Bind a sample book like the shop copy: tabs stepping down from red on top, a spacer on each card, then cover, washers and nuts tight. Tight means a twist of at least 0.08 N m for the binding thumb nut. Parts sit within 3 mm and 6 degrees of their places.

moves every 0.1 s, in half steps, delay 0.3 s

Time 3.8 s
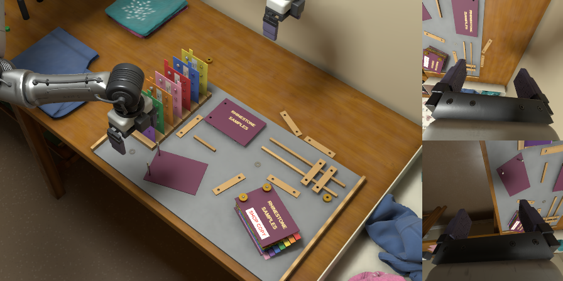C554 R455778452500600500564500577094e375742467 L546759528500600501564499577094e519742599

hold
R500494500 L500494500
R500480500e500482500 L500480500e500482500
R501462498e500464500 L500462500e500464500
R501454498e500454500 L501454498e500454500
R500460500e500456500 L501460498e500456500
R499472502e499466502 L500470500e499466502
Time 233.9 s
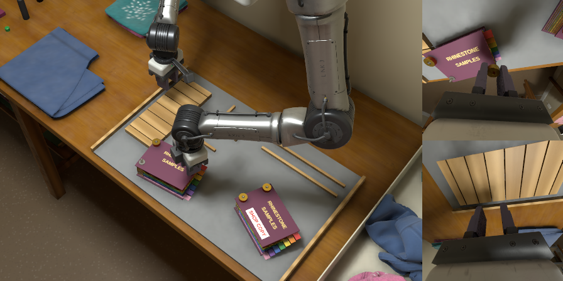C554 R469817529499600500440500420030e478726597 L484814454500600500545500411022e561744439

L420518530500512500500
L454520520
L482522508
L498514499
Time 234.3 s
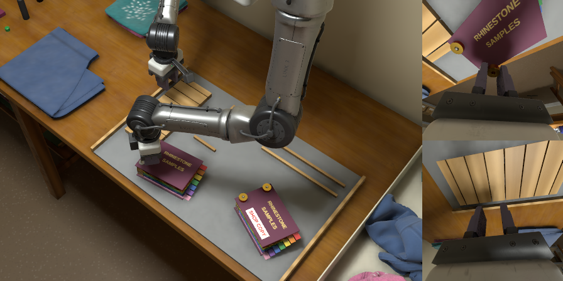C554 R468817529499600500440500420030e478726597 L459817463501600499518499402022e534746442

hold
hold
hold
hold
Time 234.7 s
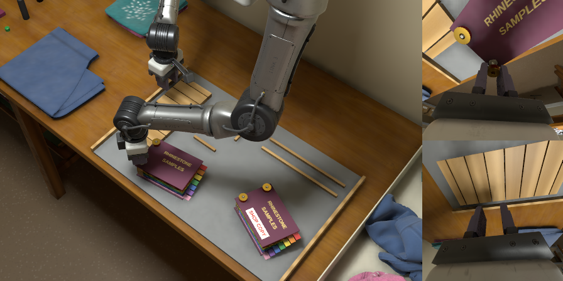C554 R469817529499600500440500420030e478726597 L453821465501600499517499401022e526746445

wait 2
L498506499
L497510501
L497514501
L497514501
L498510499
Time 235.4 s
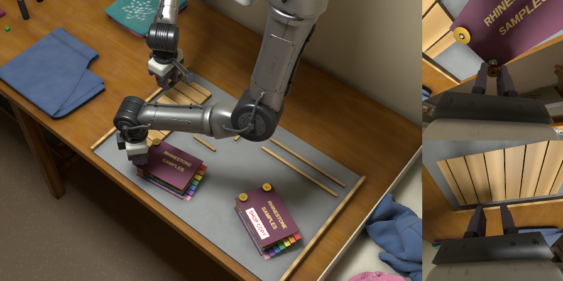C554 R469817529499600500440500420030e478726597 L453821465501600499517499401022e526746445

hold
hold
hold
L500504500
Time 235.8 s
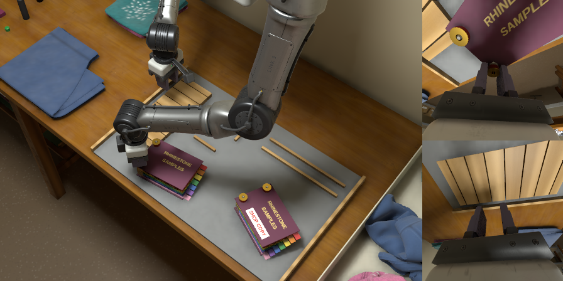C554 R469817529499600500440500420030e478726597 L452824465501600499517499401022e525746446

L498508499500506500500
L499506502500532500500
L499506502499562502500
L501506503499588502500
L502506504500604500500
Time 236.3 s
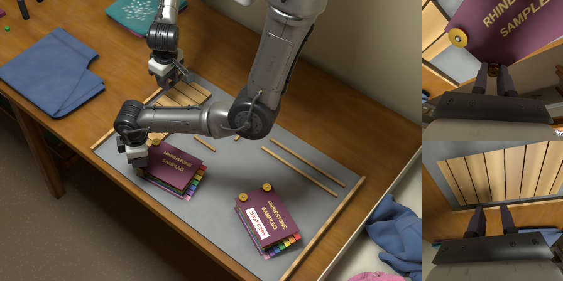C554 R469817529499600500440500420030e478726597 L452824465501600499516499401022e524746446

L502506504500612500500
L505506503500612500500e469478457
L505506503500612500500
L506506501500612500500
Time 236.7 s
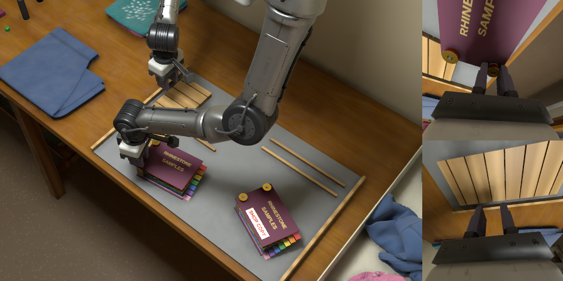C554 R469817529499600500440500420030e478726597 L452824466500600499459499409021e521744440

L506506501500612500500
L507506500500612500500
L506506497500612500500
L507506495500612500500
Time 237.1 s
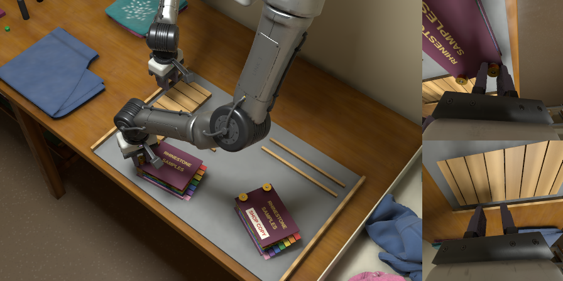C554 R469817529499600500440500420030e478726597 L453824466500600500406499467021e515739431

L506506494500612500500e460470473
L504506493500612500500e456468477
L504506493500612500500
L502506492499612502500
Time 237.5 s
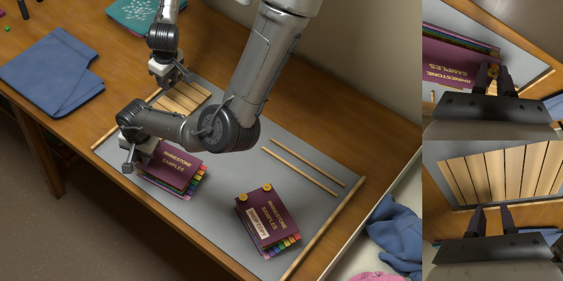C554 R469817529499600500440500420030e478726597 L454824466499600500411499546021e509734425

L501506491499612502500
L500506493498612499500
L498506492498612499500
L497506494500608500500
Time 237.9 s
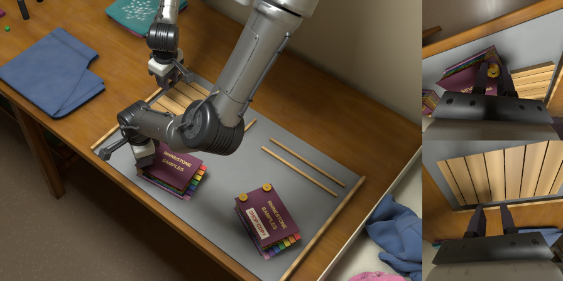C554 R469817529499600500440500420030e478726597 L454824465499600501472499596021e500727421

L497506494500584500500
L499506495500558500514
L499506497499530502509
L499506497
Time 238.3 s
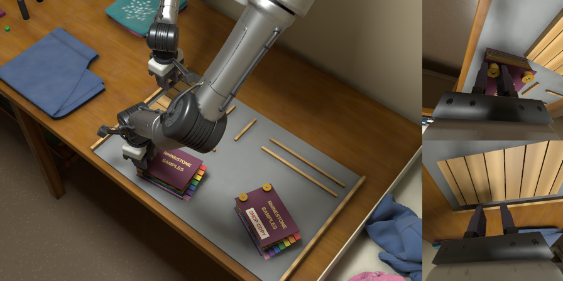C554 R469817529499600500440500420030e478726597 L454824464500600501550499587021e491721420

L499506497498502499500
hold
hold
hold
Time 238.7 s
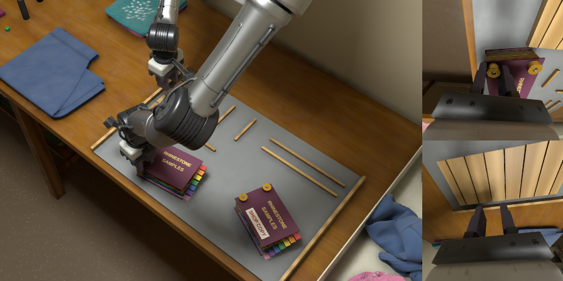C554 R469817529499600500440500420030e478726597 L454825464500600501571500570030e489719420

hold
hold
L501500503500468500500
L500500504500432500500
L500500507500408500500
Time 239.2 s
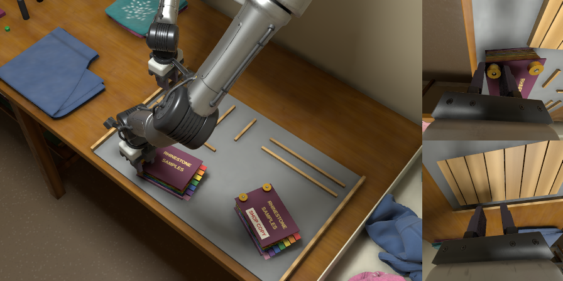C554 R469817529499600500440500420030e478726597 L454825464501600500571499570030e488719420

L496500507500396500500
L495500504500388500500e536528505
L496500502499386502500
L498500499499386502500
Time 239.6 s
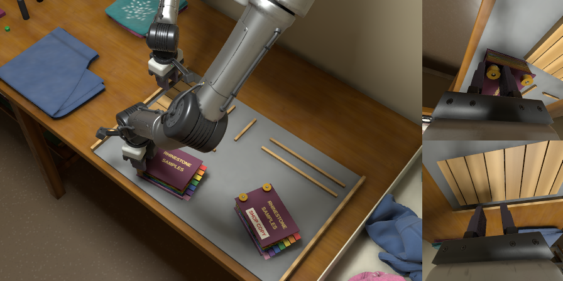C554 R469817529499600500440500420030e478726597 L454825465501600501528499596030e493722420

L500500500500386500500
L500500500500388500500
L500500500500388500500
L500500500500386500500
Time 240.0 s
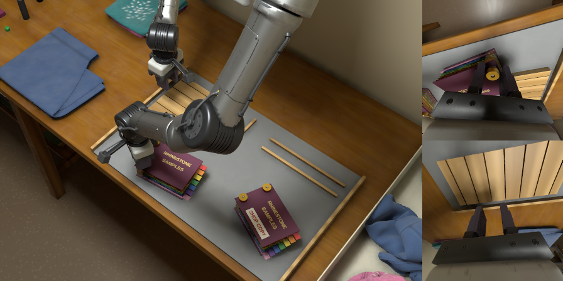C554 R469817529499600500440500420030e478726597 L453825465500600501447499585030e501729422

L500500500500386500500e535524523
L502500501499388502500
L500500500499388502500
L502502501500386500500
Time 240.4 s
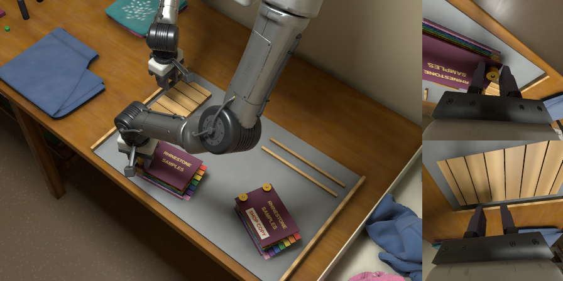C554 R469817529499600500440500420030e478726597 L453825464500600501402500518030e510735426

L499502502500386500500
L499500502500388500500
L497500501500388500500e524518539
L498500499500388500500
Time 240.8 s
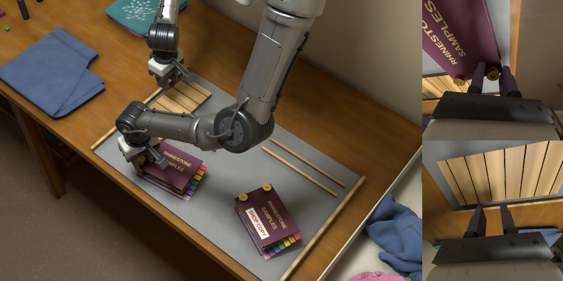C554 R469817529499600500440500420030e478726597 L454825465499600500421499439030e518740432

L498500499500386500500
L502500501500386500500
L502500501498386499500
L500498500498388499500
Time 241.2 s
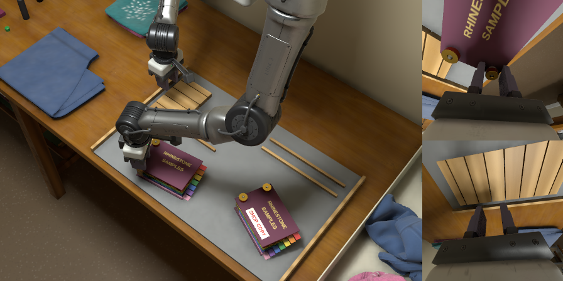C554 R468817529499600500440500420030e478726597 L454825465500600500491500400030e524744441

L497498501500388500500e511508553
L500498500500386500500
L498500499499392502500
L499500502499416502500
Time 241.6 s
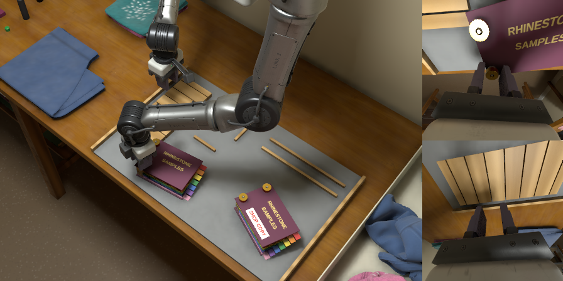C554 R469817529499600500440500420030e478726597 L454825465501600500568499427030e528747453

L502500501500442500470
L501500498498470499500
hold
L499500502500500500500
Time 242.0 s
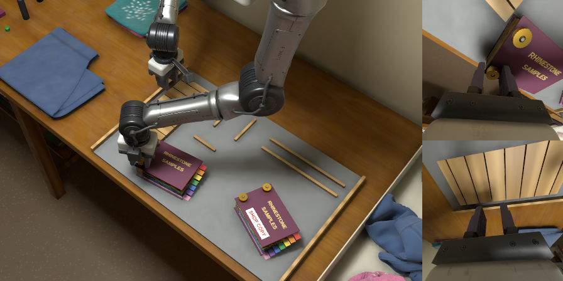C554 R469817529499600501440500420030e478726597 L453825466500600501599500487030e529748465

hold
hold
L500500500500506500500
L500500500500534500500
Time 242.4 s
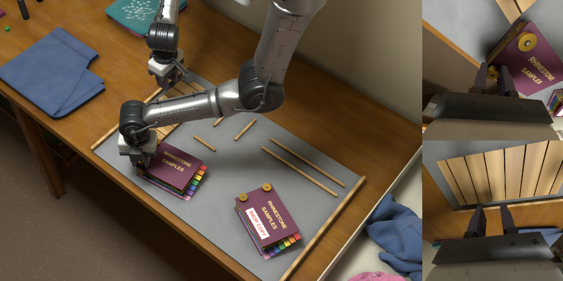C554 R469817529499600500440500420030e478726597 L453825465501600500600499496023e529748467

L500500500500564500500e499500458
L500500500500590500500
L501500498500606500500
L501500498500612500500
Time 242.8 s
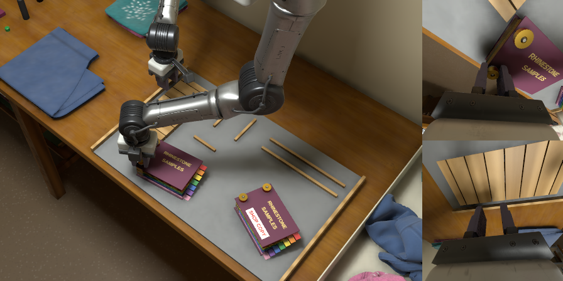C554 R469817529499600500440500420030e478726597 L453825466501600500598499479022e529748465

L501500498500614500500
L500500500500614500500e481488436
L500500500500614500500
L501500498500614500500
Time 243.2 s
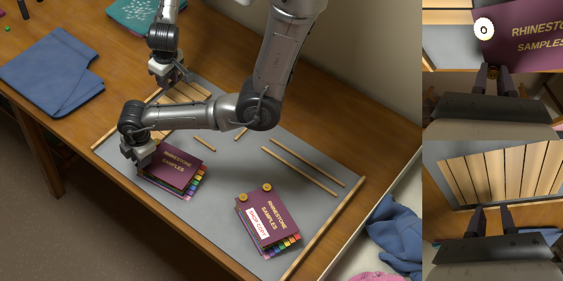C554 R469817529499600500440500420030e478726597 L454825466500600499556499417022e528748454

L501500498500614500500
L501500498500612500500
L501500498500612500500
L498500499500614500500
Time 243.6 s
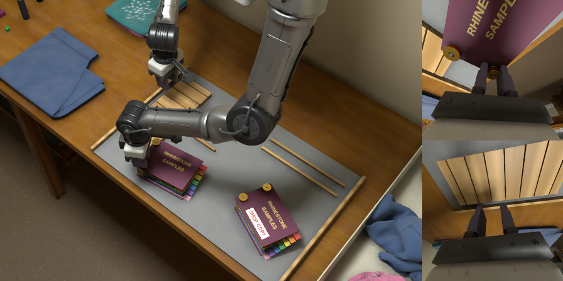C554 R469817529499600500440500420030e478726597 L454825465500600499476499403022e524745442

L498500499500614500500
L498500499500614500500e459472463
L498500499500614500500
L498500499500614500500
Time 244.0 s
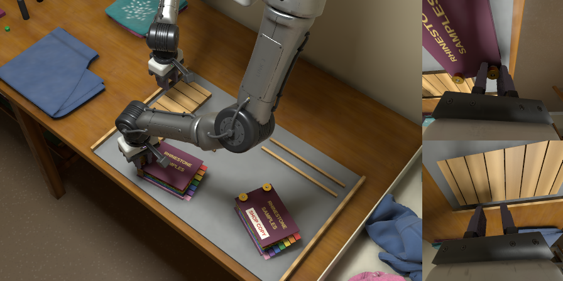C554 R469817529499600500440500420030e478726597 L454825465499600500412499452022e518741433

L498500499500612500500
L498500499500612500500
L500500500500614500500
L499500502500614500500
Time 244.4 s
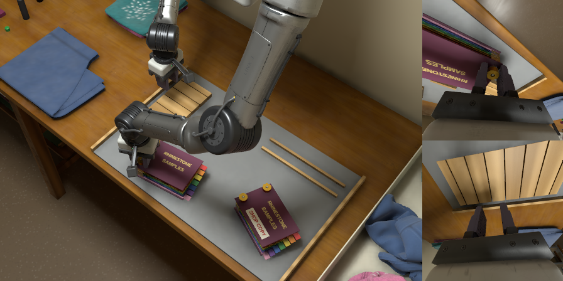C554 R469817529499600500440500420030e478726597 L454825464499600500406499533022e510735426

L499500502500614500500e451466488
L499500502500614500500
L497500501500614500500
L497500501500612500500
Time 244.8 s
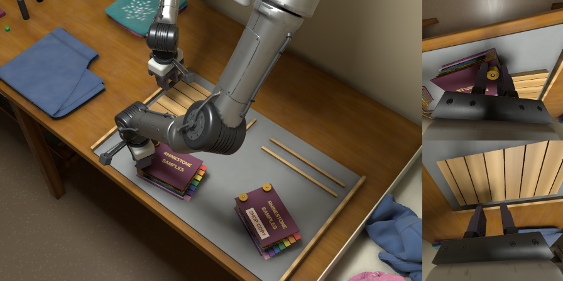C554 R469817529499600500440500420030e478726597 L453825464500600501461499592022e502729422

L499500502500608500500
L499500502500586500500
L499500502500558500514
L499500502500528500508
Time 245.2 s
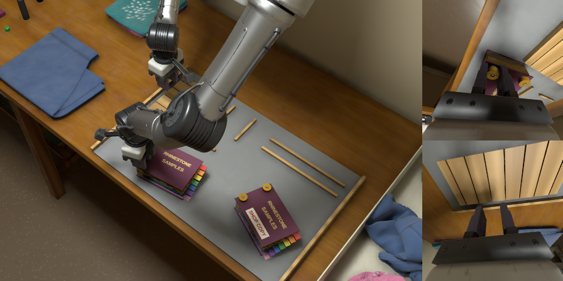C554 R469817529499600500440500420030e478726597 L453825465500600501541499591022e492722421

L499500502502510501500
hold
hold
hold
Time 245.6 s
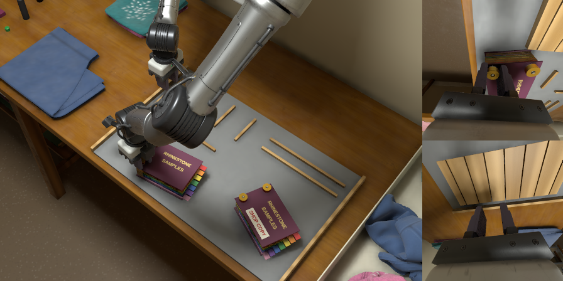C554 R469817529499600500440500420030e478726597 L453825465501600500571499570022e488719421

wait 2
L500500500498468499500
L500500500498432499500
L502502501500408500500
L502502501500394500500
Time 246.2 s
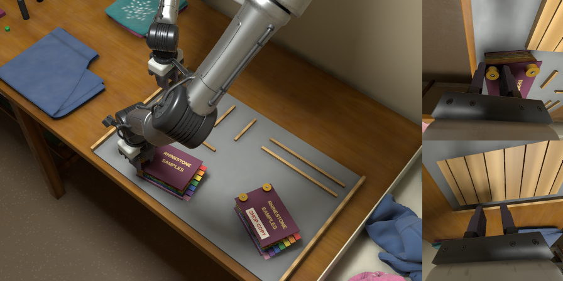C554 R469817529499600500440500420030e478726597 L453825465500600501571499570030e488719421

L500500500500388500500
L500500500499386502500e539526504
L501500498499388502500
L500500500500388500500
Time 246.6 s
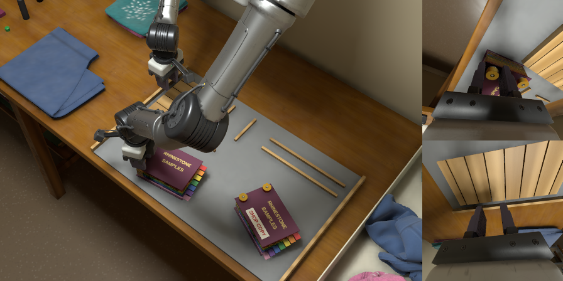C554 R469817529499600500440500420030e478726597 L453825465500600501517499598030e495724421

L500502500500386500500
L500502500500386500500
L500500500500386500500
L498500499500388500500
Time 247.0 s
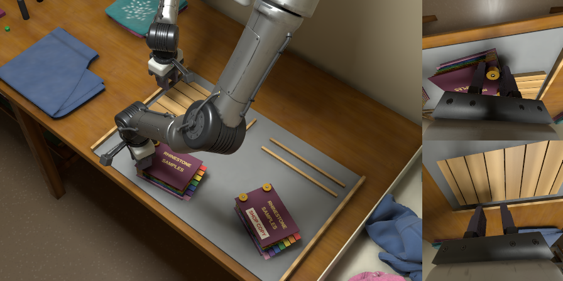C554 R469817529499600500440500420030e478726597 L453825465500600501439499579030e503730422

L498500499500388500500
L500500500498388499500e532524528
L502500501498386499500
L499500502499386502500
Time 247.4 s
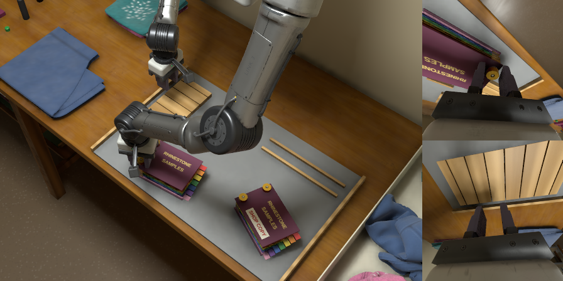C554 R469817529499600500440500420030e478726597 L453825464499600500400499508030e512736427

L500500500499388502500
L500500500500388500500
L499500502500386500500e523516544
L499500502500386500500
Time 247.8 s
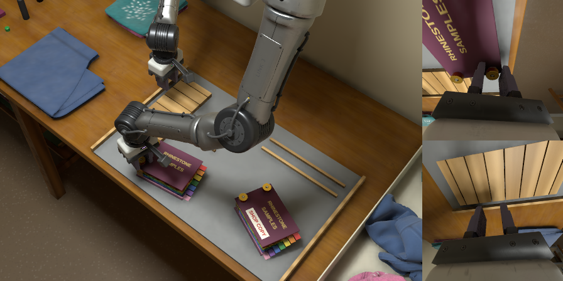C554 R469817529499600500440500420030e478726597 L454825465500600500427500431030e519741434

L500500500500388500500
L502502501500388500500
L499500502498388499500
L499500502498386499500
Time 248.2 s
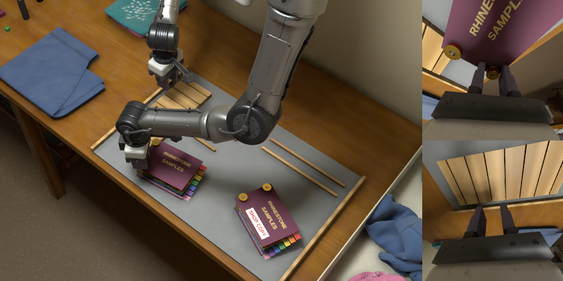C554 R469817529499600500440500420030e478726597 L454825465500600500502500400030e525745443

L500500500499388502500e510506554
L503500499499392502500
L500498500500414500500
L499500502500442500470
